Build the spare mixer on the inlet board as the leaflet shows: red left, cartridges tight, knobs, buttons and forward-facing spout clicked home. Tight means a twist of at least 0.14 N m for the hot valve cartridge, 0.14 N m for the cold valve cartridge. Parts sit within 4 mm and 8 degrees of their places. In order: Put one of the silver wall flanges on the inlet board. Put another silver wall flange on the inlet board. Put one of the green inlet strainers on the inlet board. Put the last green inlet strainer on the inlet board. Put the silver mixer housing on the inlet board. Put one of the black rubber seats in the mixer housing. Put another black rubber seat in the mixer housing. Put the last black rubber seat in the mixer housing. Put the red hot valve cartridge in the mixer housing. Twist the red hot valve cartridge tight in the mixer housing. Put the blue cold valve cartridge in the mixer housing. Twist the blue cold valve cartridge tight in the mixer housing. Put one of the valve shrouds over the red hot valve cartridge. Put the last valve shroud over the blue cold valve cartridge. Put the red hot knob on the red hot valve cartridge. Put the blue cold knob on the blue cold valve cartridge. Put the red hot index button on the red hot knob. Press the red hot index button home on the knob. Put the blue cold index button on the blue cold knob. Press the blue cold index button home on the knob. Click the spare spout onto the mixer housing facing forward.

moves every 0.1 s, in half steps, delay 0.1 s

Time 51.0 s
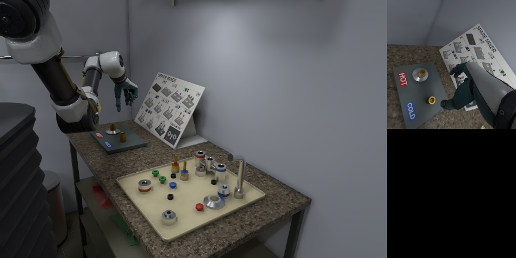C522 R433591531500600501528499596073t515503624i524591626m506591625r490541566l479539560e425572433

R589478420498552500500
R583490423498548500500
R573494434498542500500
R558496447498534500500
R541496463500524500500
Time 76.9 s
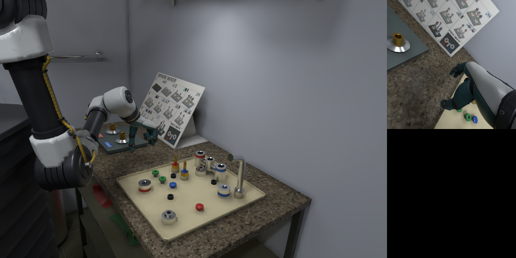C522 R462615479499600500566500575074t515503624i524591625m507591625r490540566l479539559e436585383

R565498406498540500500
R562498411498538500500
R549500427500532500500
R536506447500524498500
R520516469498514500500
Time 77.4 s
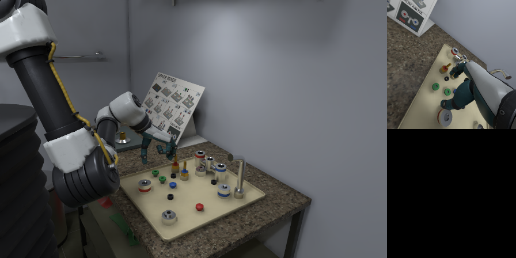C522 R478615456499600500587501549074t515503624i524591625m507591625r490540566l479539559e457576363

R509522485
hold
hold
hold
hold
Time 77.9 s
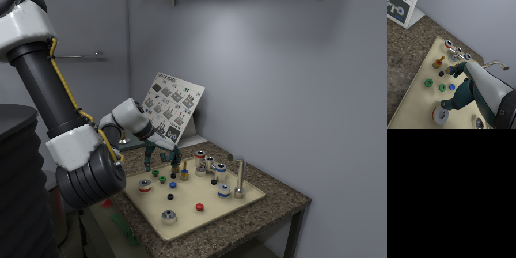C522 R481618451499600500590501543074t515503624i524591625m507591625r490540566l479539559e459574360

hold
R498500502
R499500504
hold
hold
R498498502
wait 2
Rt500498501i498503501m499491498
Rt500493500i496508500m498473489
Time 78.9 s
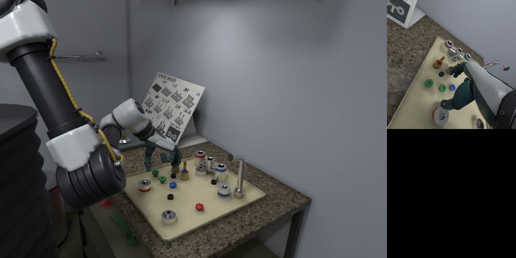C522 R481619452499600500590501543074t515503624i524591625m507591625r490540566l479539559e459574360

Rt500488499i494511499m499457466
Rt500488498i493510498m501465459
Rm501483469
Rm501496486
Rm500498493
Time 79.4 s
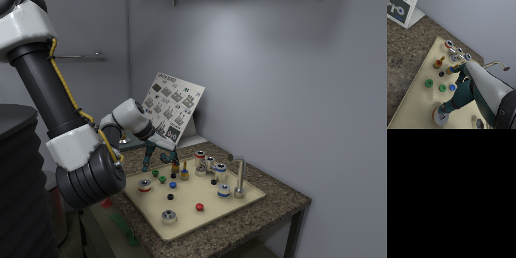C522 R481619452499600500590501543071t515489623i516605624m506544583r490540566l479539559e459574360

Rm500500495
Rm500500496
Rt500513502i500488502
R498500502t500518502i500483502
R498506502500500498500i500485501
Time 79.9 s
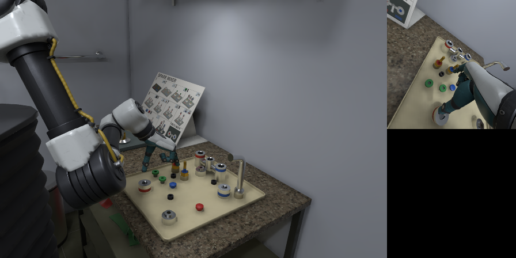C522 R481619452499600500590501543067t515491623i515602625m506543575r490540566l479539559e459574360

R500516502t500511500i500489500
R500526502t500511500i500489500
R502534502t500513500i500489500
R500538502t500511500i500489500
R498530502t500508500i500495500
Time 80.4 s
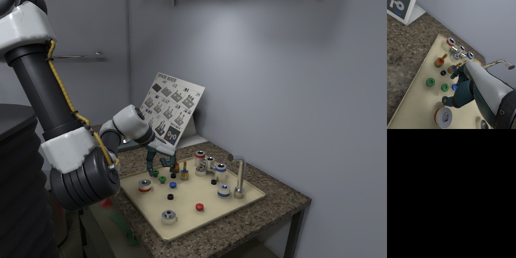C522 R482624452500600500590500543033t515514625i515579626m506543574r490540566l479539559e456576360

R498518502t500502500i500495500
R498510502t500502500
R498506502t500503499i500494499m500500499
Rt500502500i500499500m500501500
hold
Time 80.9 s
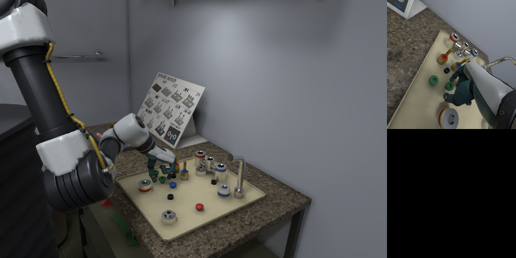C522 R482630452500600500590500543020t515522625i515571626m506543574r490540566l479539559e453577361

Ri500499500m500500501
Rt500505500i500494500
Rt500506500
Rt500506500i500495500
Rt500505500i500494500
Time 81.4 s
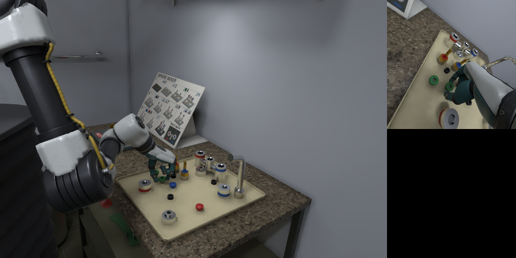C522 R482630452500600500590500543013t515527625i516566626m506543574r490540566l479539559e453577361

Rt500501500i500498500
Rt500505498i500494498m500500499
Rt500509497i501491497m500500497r500500497l500500498
Rl501500497
Rt501510498i501491498m500500497r500500497
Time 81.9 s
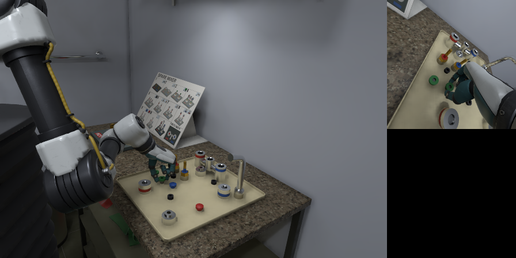C522 R482630452500600500590500543010t515529624i515563625m506543573r490540564l479539558e453577361

Rm500500497r500500497l501501497
Rm500500497r500500497
hold
Rm500500497r500500497l500500498
R498492502
R498484502m500500497r500501497l500500498
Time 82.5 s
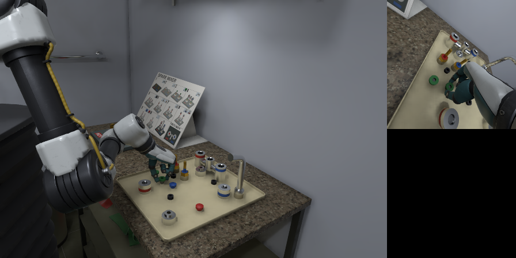C522 R482630452500600500590500543010t515529624i515564626m506544568r490540560l479540554e453577361

R498464502500496498500
R498444502500492498500m500500497l500501499
R489430518500488500500
R476428546500486500500m500501498r499501499
R460440578500476500500
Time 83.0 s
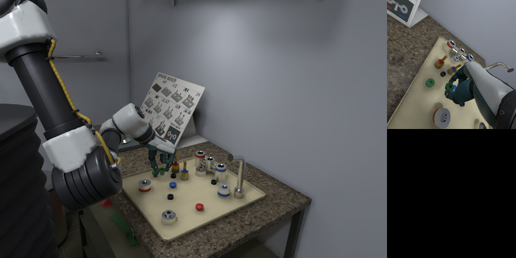C522 R481620453501600500588499548010t515529624i515564626m506544564r490541557l479541552e458575360

R445466602498462500500t501509498r500501499l500501499
R439484613498456500500
R441494617500460500500
R441496616502464500500
R441498616502466500500
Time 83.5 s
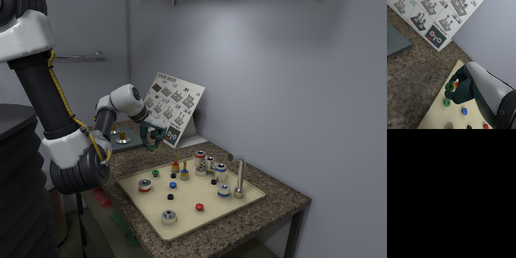C522 R469612478500600500570500572010t515529624i515564626m507545563r490542556l478542551e444583383

R441496614500466500500
R441496614500468500500
R441498614502468498500
R441498614502468498500
R442498612502468500500
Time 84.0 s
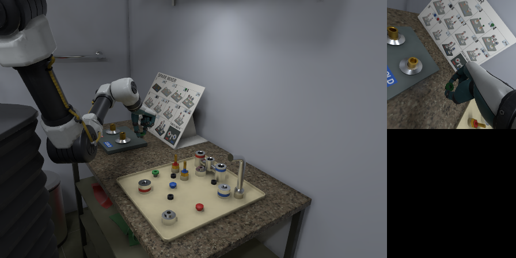C522 R454611508500600500545500589010t515529624i515564626m507545563r490542556l478542551e429580410

R442496612502468500500
R445498602502470500500
R452496589502474500500
R464498569502480500500
R475498548502486500500
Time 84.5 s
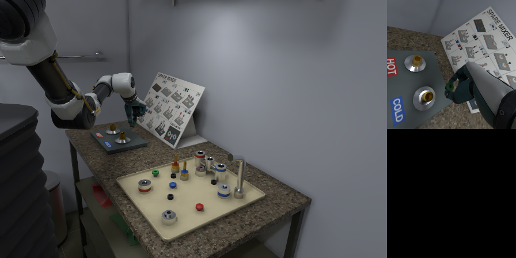C522 R439611536500600500519500598010t515529624i515564626m507545563r490542556l478542551e422566434

R485500526502492500500
R492498509
hold
hold
hold
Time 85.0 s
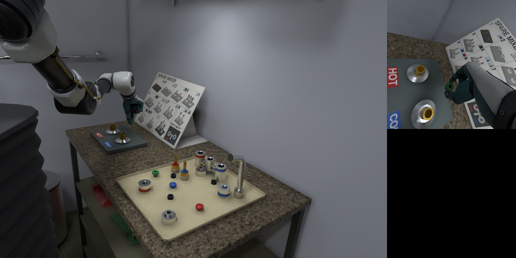C522 R436611543500600500512500599010t515529624i515564626m507545563r490542556l478542551e421560440

hold
R499496496
hold
R499496496
hold
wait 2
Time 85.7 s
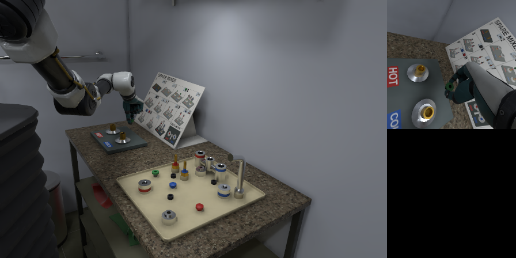C522 R436612543500600500512500599010t515529624i515564626m507545563r490542556l478542551e421561440

B500500506
B500500521
B500500538
B500500546
B500500543
B500500529
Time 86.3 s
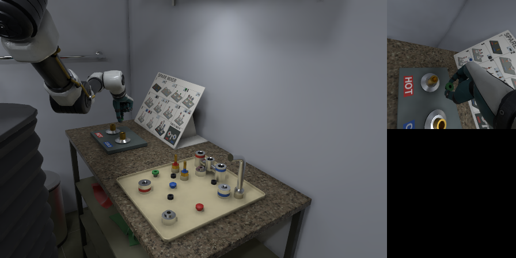C522 R420612548500600501503499600010t515529624i515564626m507545563r490542556l478542551e415561444

R501496496
hold
hold
hold
hold
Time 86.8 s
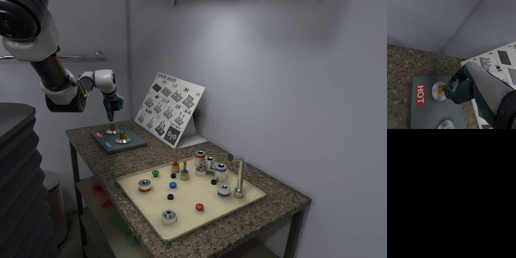C522 R412612550500600501498499600010t515529624i515564626m507545563r490542556l478542551e411561446

hold
R498496498
hold
hold
hold
hold
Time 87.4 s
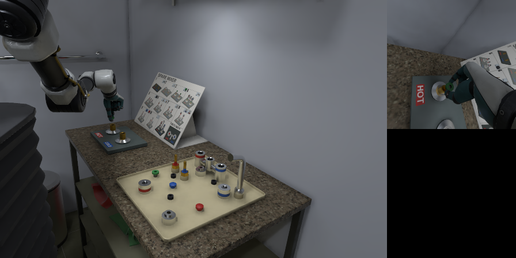C522 R412612550500600501498499600010t515529624i515564626m507545563r490542556l478542551e412561446

R498498498
R500502498
R502504498
R502506498
R500506498
R500506498498500500500
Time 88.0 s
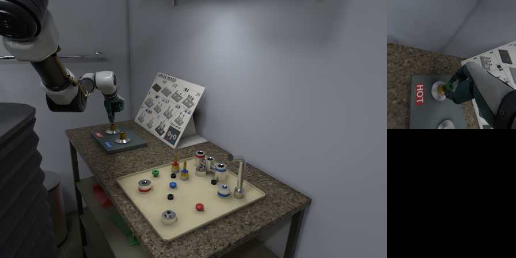C522 R412613550500600500498500600010t515529624i515564626m507545563r490542556l478542551e412561446

R500506500
R498506498
R499508496
R499508496
R498508498
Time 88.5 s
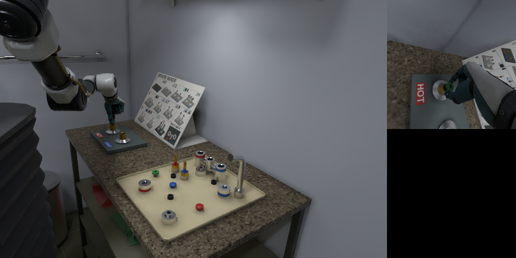C522 R413616550500600500498500600010t515529624i515564626m507545563r490542556l478542551e412560446

R498506498
R498506498t500508498i502490497r499501500
R498506498
R498506498
R498504498
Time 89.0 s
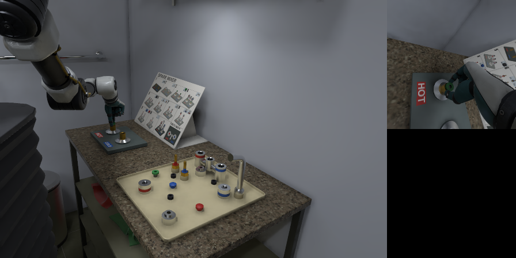C522 R413619550500600500498500600010t514529624i516563626m506545563r490543556l478542551e412559447

R498496498
hold
hold
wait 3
Ri501492498
Rt500504499i500496499
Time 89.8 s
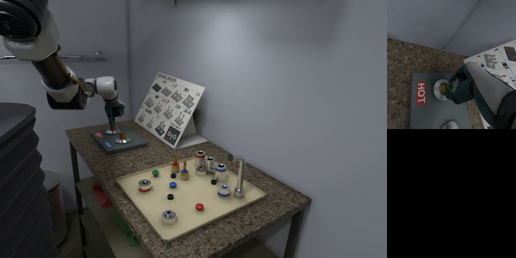C522 R413619550500600500498500600010t514529624i516563625m506545563r490543556l478542551e412559447

Rt500499500i500501500
Rt500497500i500502500
Rt500495500i500504500
Rt501493500i500507500m500500502r500498502l500499501
Rt501496500m500500506r500499504l501498505
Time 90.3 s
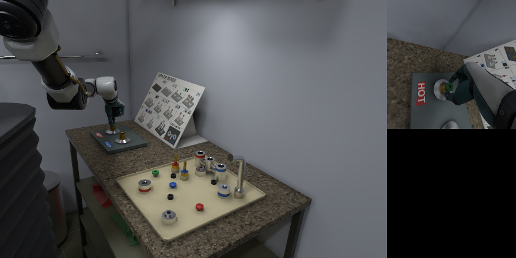C522 R413619550500600500498500600016t514525624i516567626m506545563r490543556l478542551e412559447

Rl500499504
Rt500501500m500500506r500499506l501498504
R498492498m500499505l501499504
R498488498m500499505r500499505l501500504
R499484496r500500502
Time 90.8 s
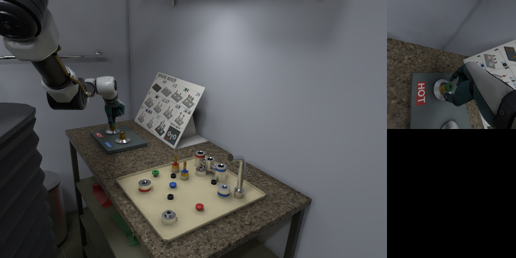C522 R413618550500600500498500600021t515522624i516572626m507544572r490540564l479539557e412559447

R499478496i499499500r500500502
R507476485l500500501
R520474469
R538482444500512500500
R552488424500528500500
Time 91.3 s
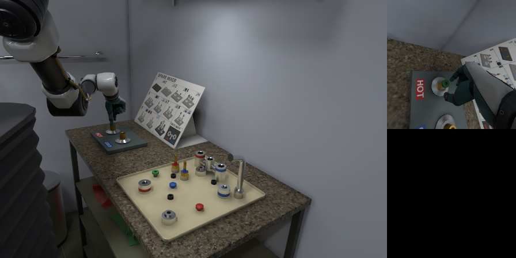C522 R415614546500600500498500600020t515522625i515571626m507543574r490540566l479539560e413563443

R561494407500540500500
R564496404500544500500
R568498400498542500500
R570498401498540500500
R571498399500538500500
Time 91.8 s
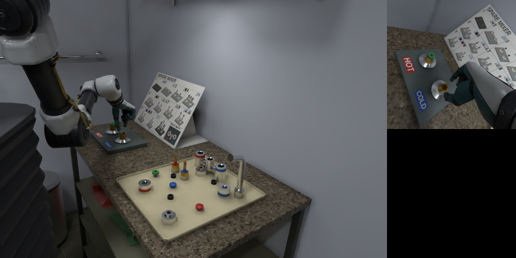C522 R434613520500600500536500593020t515522625i515571626m507543574r490540566l479539560e423580418

R569498398500538500500
R568498400498538500500
R568498400498538500500
R568498400498536500500
R568498400498536500500
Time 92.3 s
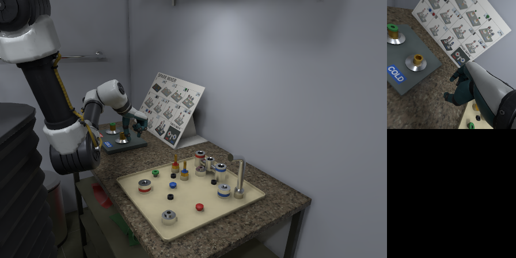C522 R450613496500600501562500578020t515522625i515571626m507543574r490540566l479539560e434584401

R570498401498542500500
R570500403498546500500
R565500406498544498500
R560502415498538498500
R549510431498524500500
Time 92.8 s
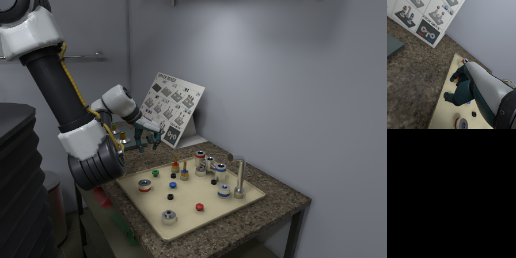C522 R468613471500600500586500551020t515522625i515571626m507543574r490540566l479539560e454578381

R535518449
R519520471500502500500
R506518489
R498512500
hold
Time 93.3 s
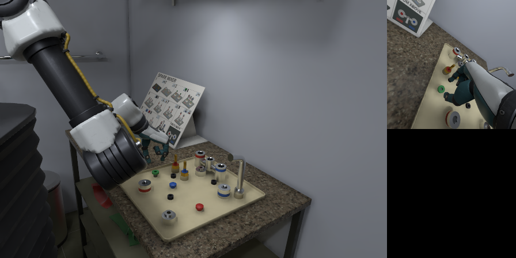C522 R475618462500600500590500545020t515522625i515571626m507543574r490540566l479539560e467570371

hold
hold
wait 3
R497498504
R497498506
hold
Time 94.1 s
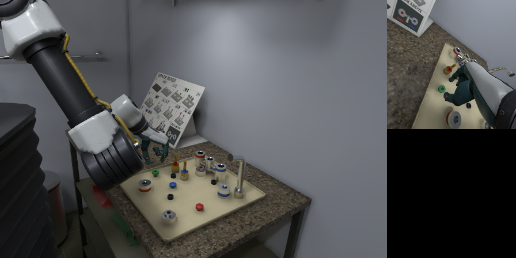C522 R475618462500600500589500545020t515522625i515571626m507543574r490540566l479539560e466571371

hold
hold
R496512501
R496526501
R496538501
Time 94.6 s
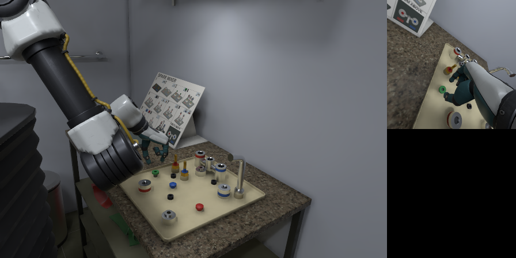C522 R475619463500600500589500545020t515522625i515571626m507543574r490540566l479539560e465572371

R498542502
R498536500500502500500
R498520500
R498510502
R498506502
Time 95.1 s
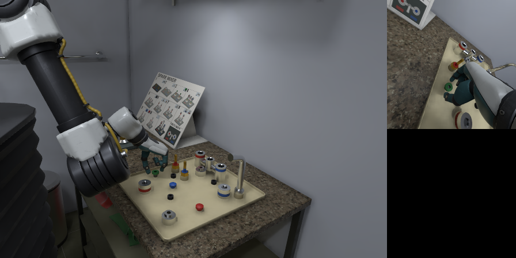C522 R475628462500600500590500544020t515522625i515571626m507543574r490540566l479539560e459575371

R498502502
hold
hold
Rt500505500i500494500
hold
Rt500505500i500493500
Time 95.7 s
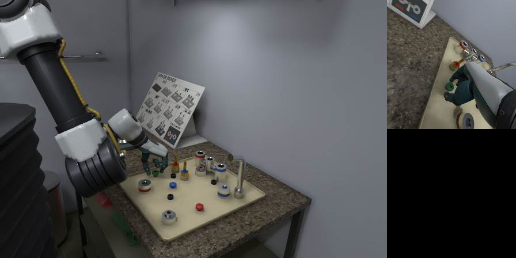C522 R475629462500600500590500544016t515525625i515568626m507543574r490540566l479539560e458575371

Rt500505500i501493500
Rt500505500i501493500
Rt500503499i500495499
Rt501507498i501492497m500500498r500500498l500500498
Rt501509497i502491496m500500497r500500497l501500497
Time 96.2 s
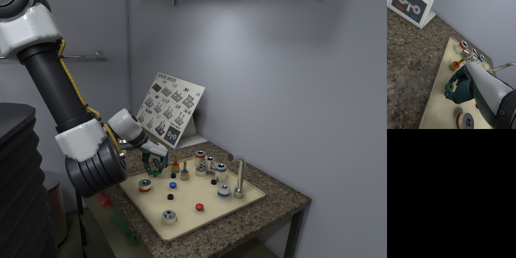C522 R475629462500600500590500544011t515528625i515563626m507543574r490540566l479539560e458575371

Rt501512497i502490497m500500497
Rm500500497r500500497l501501497
Rt501510498m500500497r500500497
Rm500500497r500500497l500500498
Rm500500497r500500497l500500498
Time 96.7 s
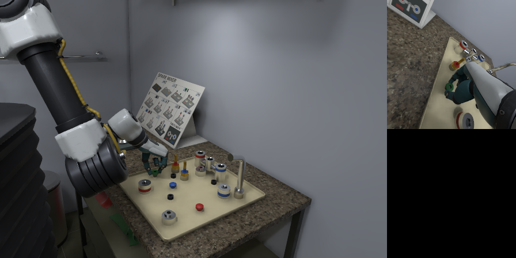C522 R475629462500600500590500544010t515528624i516563626m507544569r490540561l479540555e458575371

R498494502
R498484502m500500497r500501497l500501498
R498468502500496500500
R498448500500488500500m500500497r500501498l500501498
R490434512498484500500
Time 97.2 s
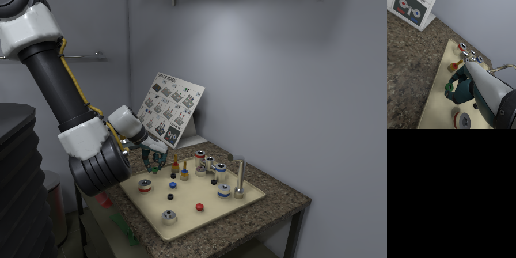C522 R475625463500600500589500546010t515528625i516563626m507544565r490541558l478541552e460574371

R473428536498480500500
R454438565500470500500m500501499r500501499
R438462585500452500500
R430480597500442500500
R429492601500442500500t502510497r499502499
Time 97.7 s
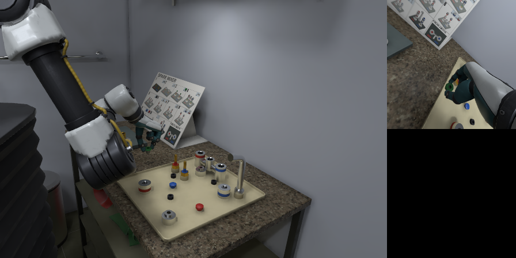C522 R465612476500600500571500570011t515528625i516563626m507545563r490542556l478541551e460576379

R429496601500448500500
R427498601502452500500
R427498601502454500500
R428500599502456500500
R430498595500458500500
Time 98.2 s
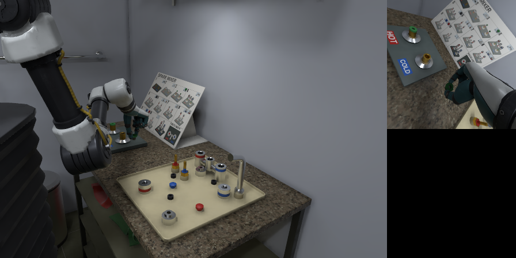C522 R447611503500600499534501594010t516529624i516563626m507545563r489543556l478541551e441582400

R433498590500460500500
R443498579502464500500
R454498563502470500500
R468498543502478500500
R479498525502488500500
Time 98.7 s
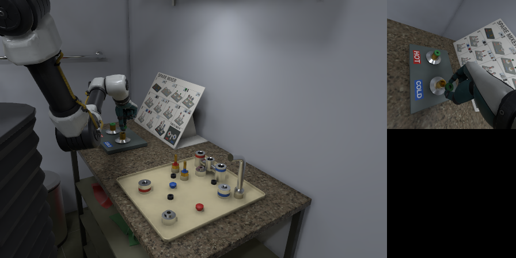C522 R432611524500600499502501600010t516529624i516563626m507545563r489543556l478541551e429578420

R488498512502494500500
hold
hold
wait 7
R499496494
hold
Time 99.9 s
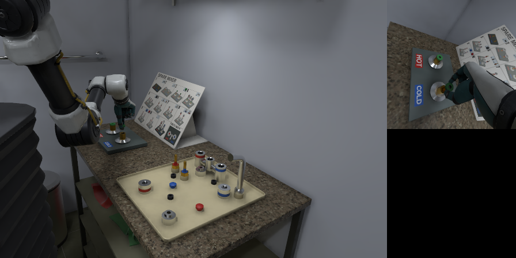C522 R430612526500600500498500600010t516529624i516563626m507545563r489543556l478541551e427577424

hold
R498496498
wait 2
R498500498
R496506497
R496510497
R496508497
